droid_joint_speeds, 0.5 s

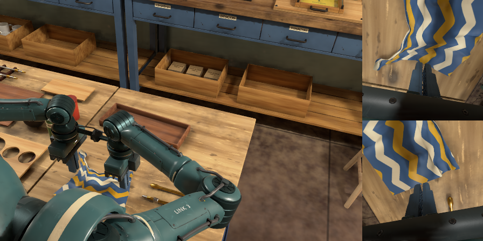R joints 63 27 -76 101 67 -95 -21, 429 -78 50, 0 0 -100, 100 0 0, 3. L joints 67 29 -80 101 70 -92 -19, 429 84 52, 0 0 -100, -100 -1 0, 4. Torso joints 388. Base. Camera -148 -415 816, 74 23 -63, 33 -94 4

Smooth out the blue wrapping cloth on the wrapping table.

[-0.06, 0.00, -0.04, -0.05, -0.07, 0.08, -0.04, 1.00, -0.07, 0.00, -0.04, -0.05, -0.08, 0.08, -0.03, 1.00, 0.000, 0.000, 0.000, 0.000]
